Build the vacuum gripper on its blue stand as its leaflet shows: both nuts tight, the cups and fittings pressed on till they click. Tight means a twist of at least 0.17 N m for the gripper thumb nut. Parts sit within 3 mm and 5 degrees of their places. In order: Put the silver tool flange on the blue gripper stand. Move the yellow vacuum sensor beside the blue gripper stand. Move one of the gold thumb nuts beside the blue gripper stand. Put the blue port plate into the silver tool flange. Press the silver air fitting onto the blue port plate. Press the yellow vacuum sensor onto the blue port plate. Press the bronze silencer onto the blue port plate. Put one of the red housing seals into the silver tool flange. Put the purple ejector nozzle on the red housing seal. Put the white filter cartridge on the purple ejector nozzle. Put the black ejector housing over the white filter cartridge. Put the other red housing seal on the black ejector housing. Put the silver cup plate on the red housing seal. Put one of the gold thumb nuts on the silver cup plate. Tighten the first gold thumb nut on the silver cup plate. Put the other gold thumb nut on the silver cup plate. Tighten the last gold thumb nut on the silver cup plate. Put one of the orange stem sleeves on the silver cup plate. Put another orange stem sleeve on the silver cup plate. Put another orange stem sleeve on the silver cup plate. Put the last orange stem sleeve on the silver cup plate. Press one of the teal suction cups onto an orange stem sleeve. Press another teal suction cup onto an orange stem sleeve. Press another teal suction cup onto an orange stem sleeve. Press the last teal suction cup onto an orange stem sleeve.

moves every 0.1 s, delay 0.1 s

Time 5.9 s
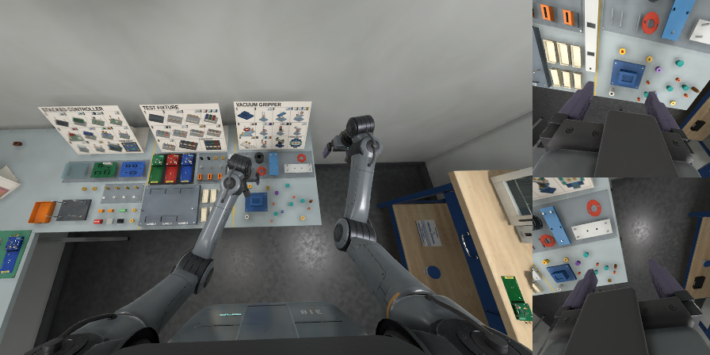C572 R579685337500600500600500503094e565642249 L476703309500600500600500504094e446650224

hold
B504499500
B515498500
B529497500
B543495500
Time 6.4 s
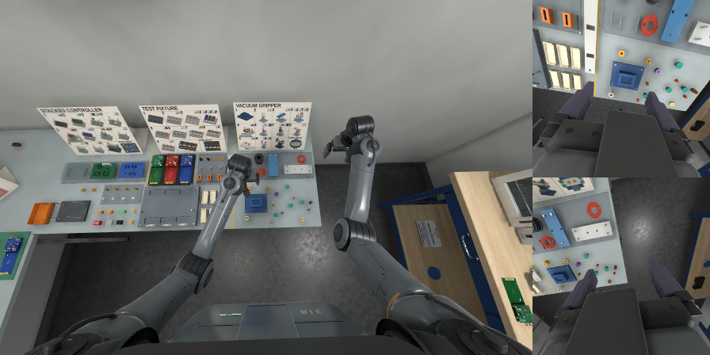C572 R582685340500600500600500500094e566641252 L478703314500600500600500502094e446649230

B552494500
B557493500
B558493499
B554493499
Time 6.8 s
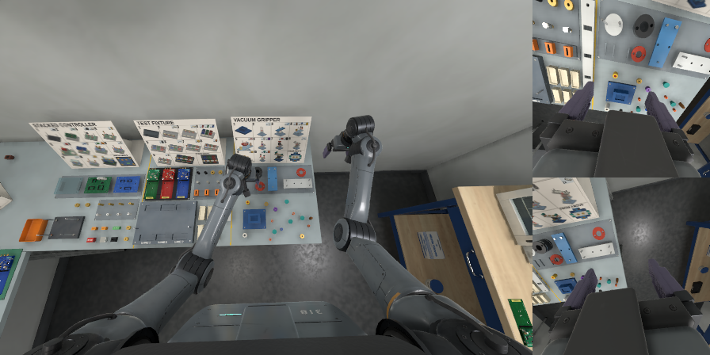C572 R577684343500600500600500501094e562641254 L474702316500600500600500502094e443649231

B547494500
B537495500
B524497500
hold
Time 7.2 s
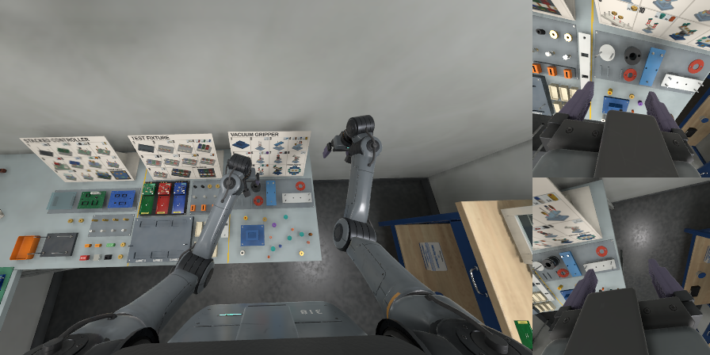C571 R580683342500600500600500502094e565639253 L477701314500600501600500503094e446647228

hold
hold
hold
hold
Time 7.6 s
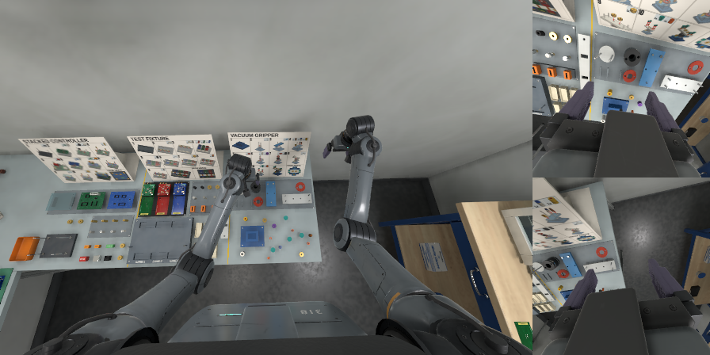C572 R582683340500600500600500503094e568639251 L479701311500600500600500505094e450647225

hold
hold
R500505500e500505500 L500505500e500505500
R500513500e500513500 L500513500e500513500
R500521499e500519500 L500521499e500519500
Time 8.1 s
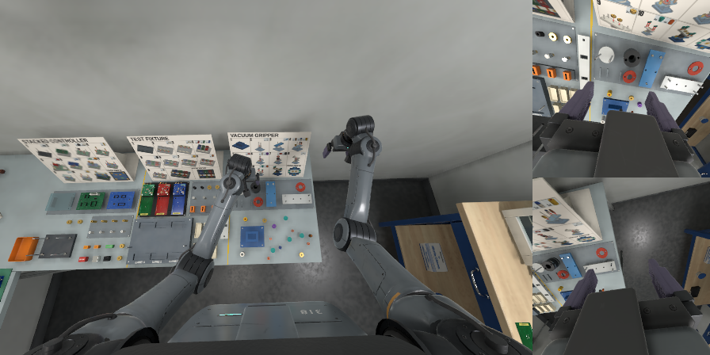C572 R581685340500600500600500503094e568641251 L479703311500600500600500505094e450649225

R500524500e501521499 L500524500e500521500
R500524500e501521499 L500524500e500521500
R500521500e500521500 L500521500e500520500
R500515500e499520501 L500515500e500520500
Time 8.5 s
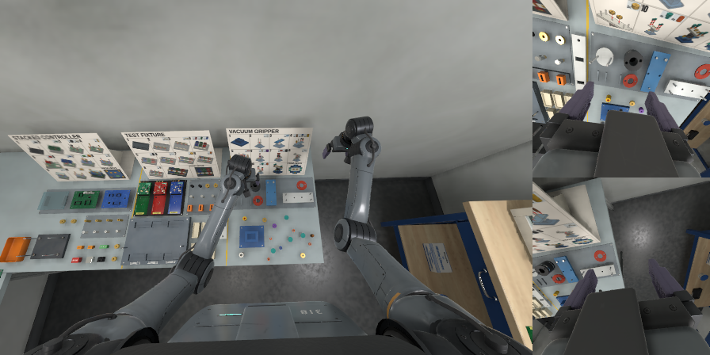C572 R579685341500600500600500503094e565639252 L476702313500600500600500504094e446646227

Re498512501 L500507500e500513500
hold
R500500501
hold
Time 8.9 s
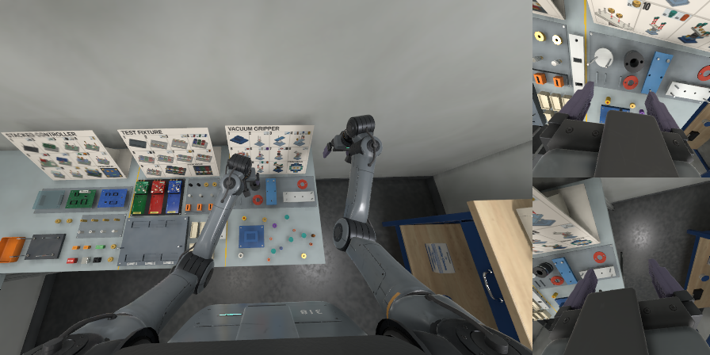C571 R578687340500600500600500502094e563644252 L475705313500600500600500503094e444652227

hold
L494500502500500500469
L487502504
L479505506
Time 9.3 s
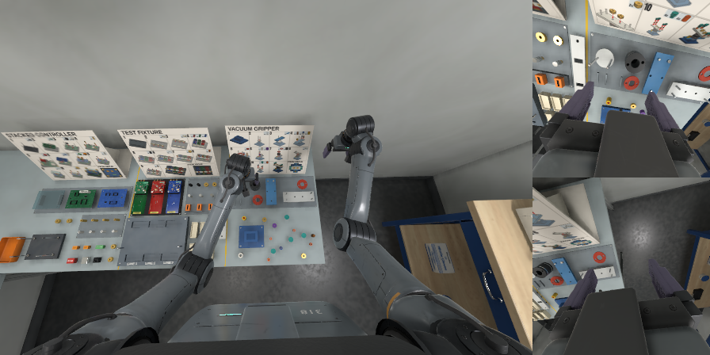C571 R578688340500600500600500502094e563644252 L472706313500600500600500503094e444652227

L473509507
L473516507500499500500
L478522506
L487522503
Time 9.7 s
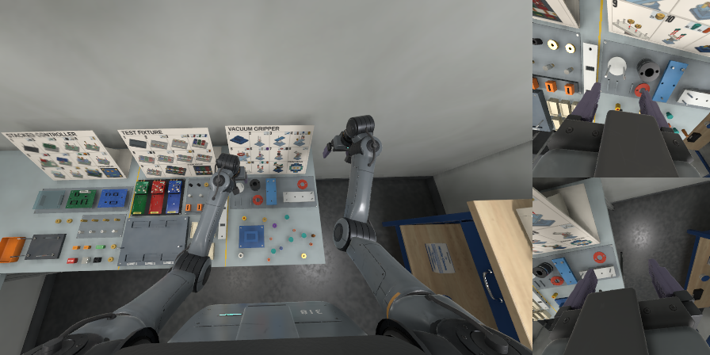C571 R578688340500600500600500502094e563644252 L461713316500600500600500504063e442652228

L494520501
L498516500
L500510500
L501505500
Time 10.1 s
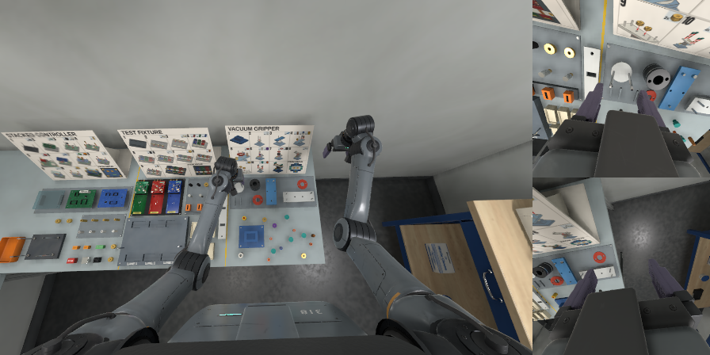C571 R578688340500600500600500502094e563644252 L460720317500600500600500504063e442652229

hold
hold
hold
L500507500
L500516500
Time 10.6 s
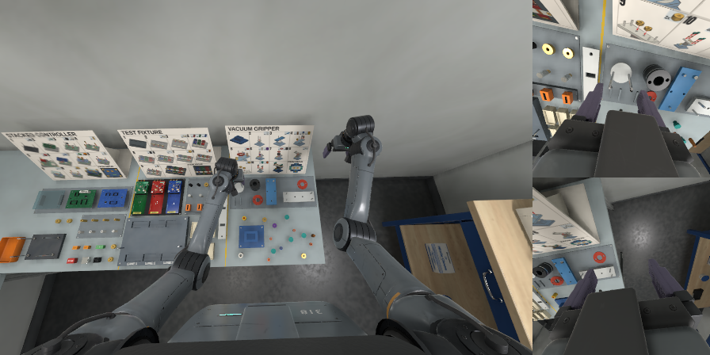C571 R578688340500600500600500502094e563644252 L460720317500600500600500504063e442652229

L500523500
L499528500
L499527500
L500522501500499500500
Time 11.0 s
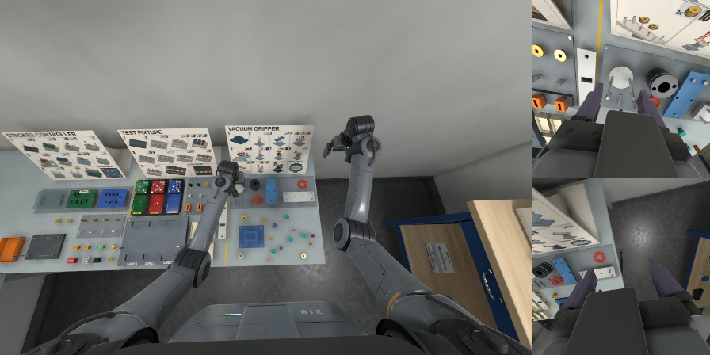C571 R578688340500600500600500502094e563644252 L460731316500600500600500504063e442651232

L501516501
L501510501
L500505500
hold
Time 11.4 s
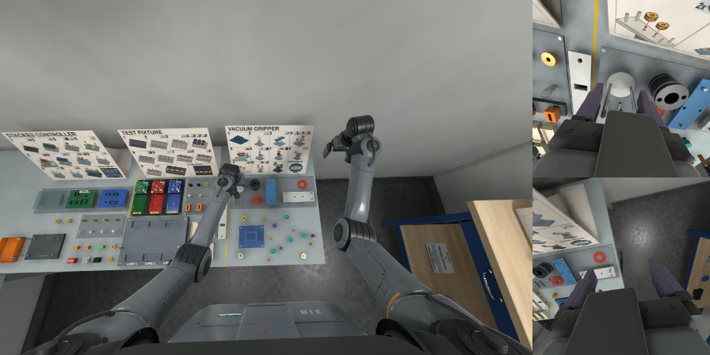C571 R578688340500600500600500502094e563644252 L460737317500600500600500505063e443650234

hold
L500500500500500500473
hold
hold
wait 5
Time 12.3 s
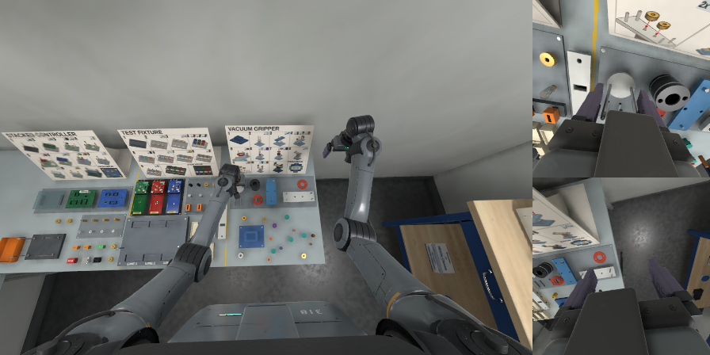C571 R578688340500600500600500502094e563644252 L460738317500600500600500505049e443650234

hold
hold
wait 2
L500493499
L500486498
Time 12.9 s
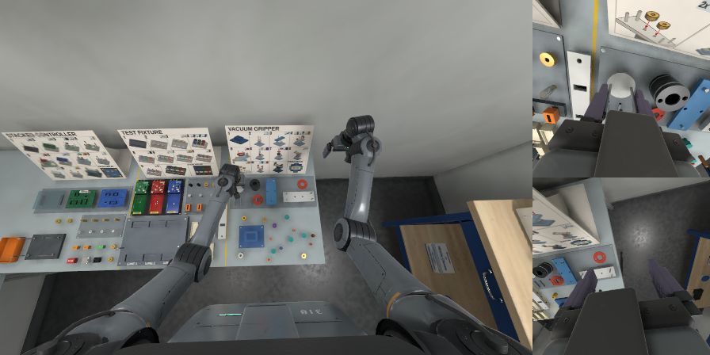C571 R578688340500600500600500502094e563644252 L460736317500600500600500505047e443650233

L502481492500501500500
L505479484500503500500
L509480470500504500500
L512482460500504500500
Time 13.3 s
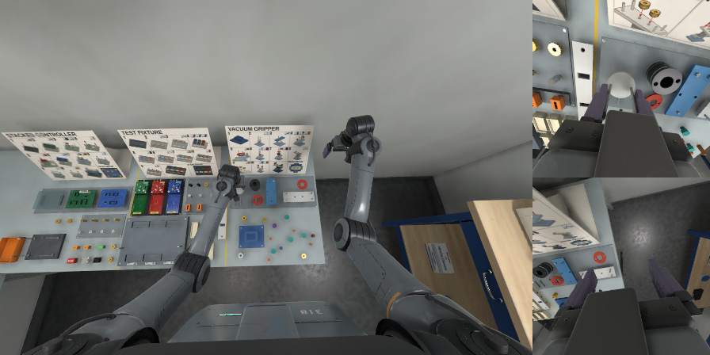C571 R578688340500600500600500502094e563644252 L462728309500600500600500501047e441653223

L515487455500504500500
L516491454500505500500
L515493452499505500500
L513494451499504500500
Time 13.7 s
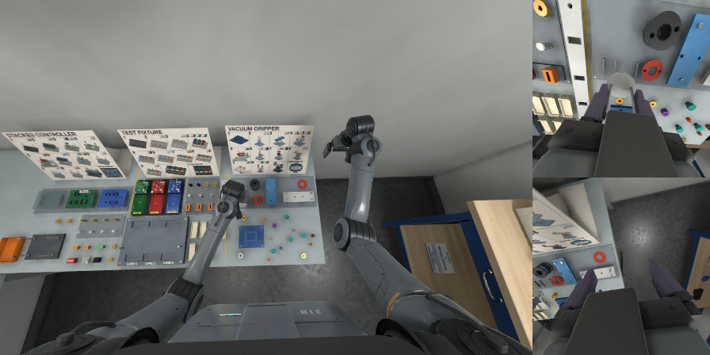C571 R578688340500600500600500502094e563644252 L469723289500600501600500494047e436655205

L513495451500504500500
L514496451500505500500
L514497454500505500500
L513498458500504500500
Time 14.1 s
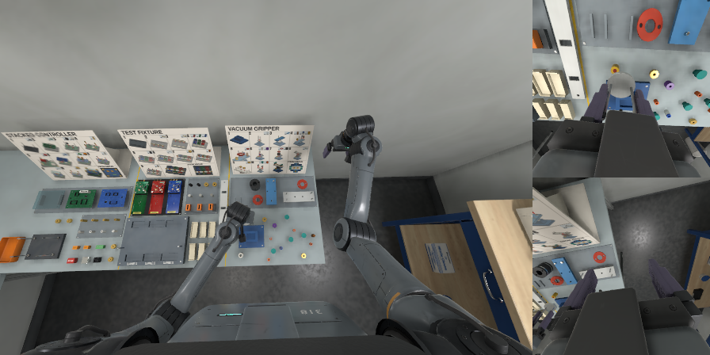C571 R578688340500600500600500502094e563644252 L475721267499600501599501487047e427652191

L511501463499503500500
L510504468499503499500
L507508479500502499500
L504511488500501500500
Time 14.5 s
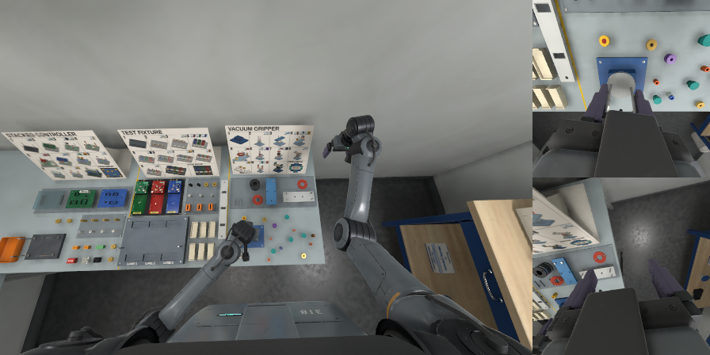C571 R578688340500600500600500502094e563644252 L479723253500600501599500483047e420650187

L502511495
L501509499
L500505500
hold
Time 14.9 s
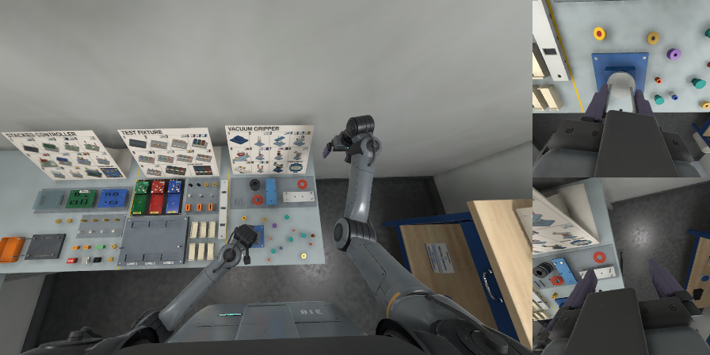C571 R578688340500600500600500502094e563644252 L479727252500600500599500483047e420650187

L500500500
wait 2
L499501499500501500500
L498502499
L498503500
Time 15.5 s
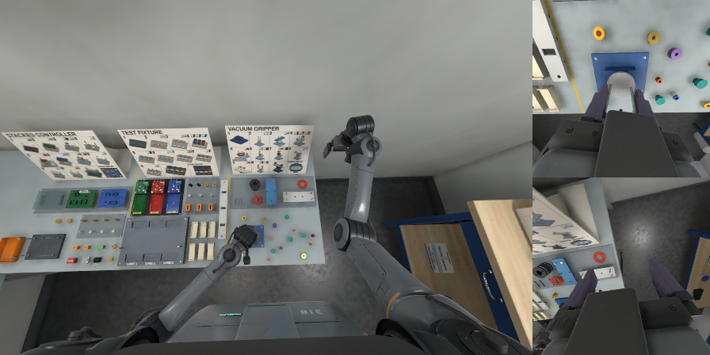C571 R578688340500600500600500502094e563644252 L479727252500600501598500482047e420650187

L500503501
L501504500
L500504500
L500506499
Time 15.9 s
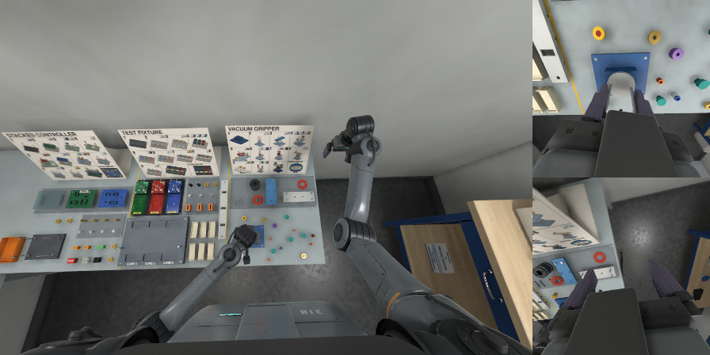C571 R578688340500600500600500502094e563644252 L479728252500600500598500482047e421650187

L500508499
hold
hold
L499503499
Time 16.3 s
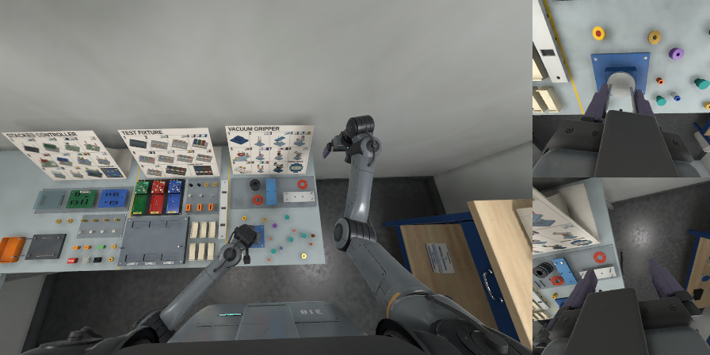C571 R578688340500600500600500502094e563644252 L479728252500600500598500482047e421650187

L499499498
L500496499
L500494500
hold
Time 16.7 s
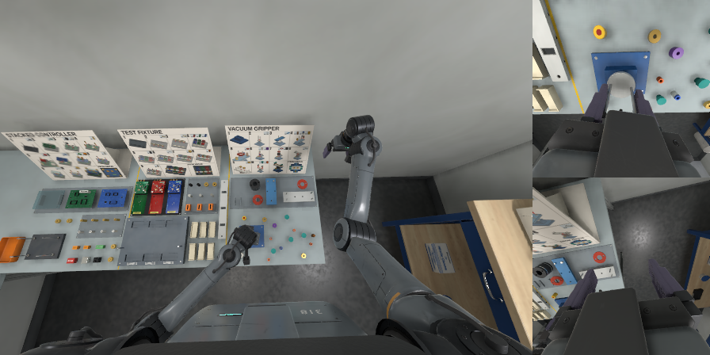C571 R578688340500600500600500502094e563644252 L479726252500600501598500482047e420650187

hold
hold
L501501501500499500500
L501503501500498500500
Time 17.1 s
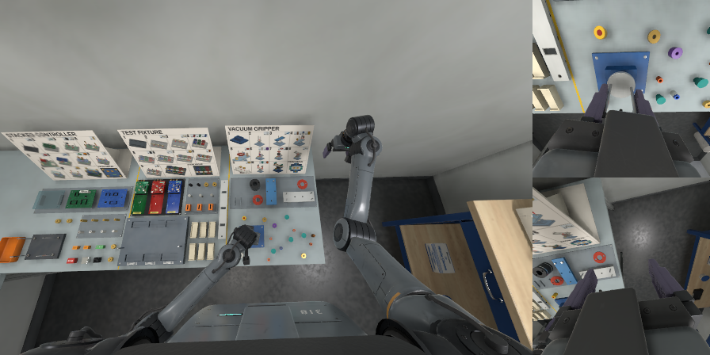C571 R578688340500600500600500502094e563644252 L479727252500600500599500483047e420650187

L500503500
L500503500
L499504499
L500504500
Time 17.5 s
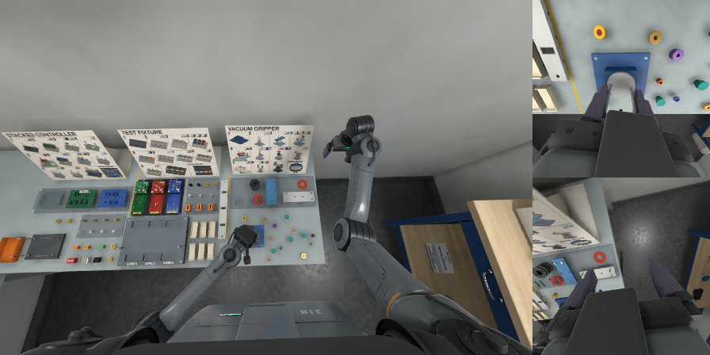C571 R578688340500600500600500502094e563644252 L479728252500600500599500484047e420650187

L500506500
L500507500
L500508499
hold
